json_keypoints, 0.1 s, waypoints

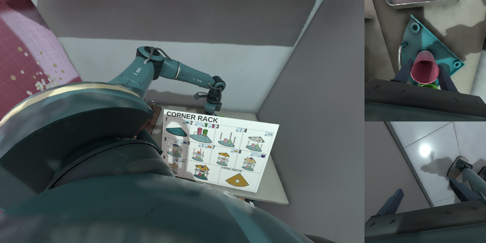R 32 -377 443, 1 -3 -100, -53 85 -3, 110. L 510 361 893, 0 0 -100, 91 41 0, 57. Base. Head 52 46. Camera 79 63 1382, 43 55 -72, 78 -62 0
{"right": {"points": [30.6, -373.3, 563.2, 66.4, -431.9, 445.2, -2.1, -321.5, 441.2]}, "left": {"points": [510.1, 360.6, 1013.0, 544.7, 376.4, 892.8, 474.4, 344.9, 893.1]}, "base": [0.0, 0.0, 0.000], "head": [0.901, 0.801]}

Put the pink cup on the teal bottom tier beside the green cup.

{"right": {"points": [31.3, -372.1, 564.2, 67.7, -430.7, 446.4, -1.6, -320.8, 442.1]}, "left": {"points": [510.5, 360.5, 1010.7, 543.7, 375.7, 890.6, 476.2, 345.5, 890.9]}, "base": [-0.7, -0.2, 0.000], "head": [0.895, 0.801]}
